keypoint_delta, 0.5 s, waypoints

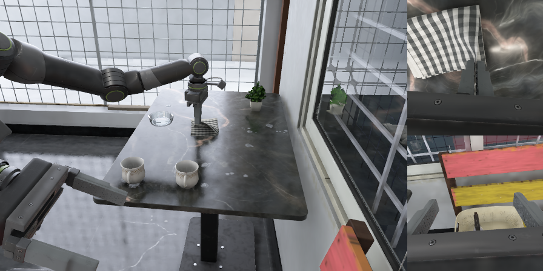R -123 298 314, 92 38 -6, -6 0 -100, 110. L -18 528 1113, 0 100 0, -28 1 -96, 3. Camera 1288, 0 47 88, 100 -1 0

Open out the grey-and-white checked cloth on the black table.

R500500500 L529478520509502511528497512
